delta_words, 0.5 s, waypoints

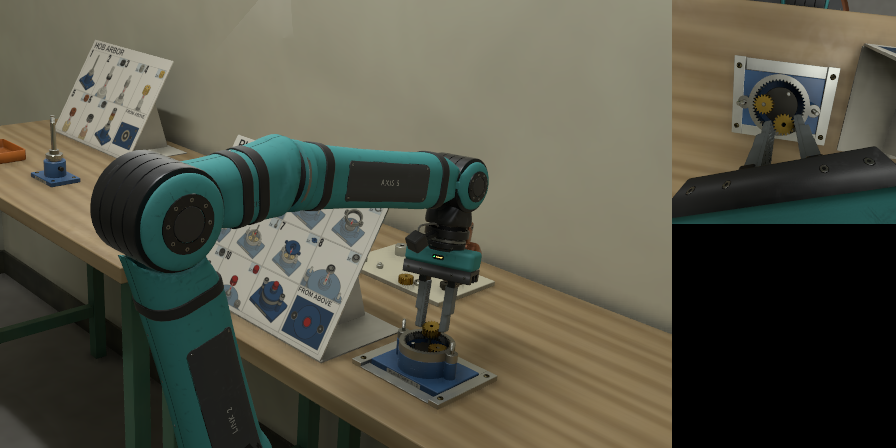R 184 619 1317, -9 98 -20, -89 1 45, 29. Base. Camera 696, 2 33 94, 100 -5 0

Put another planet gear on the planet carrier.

R up 2 tipnear 4 ccw 1 tipleft 2 close 6 B500500500
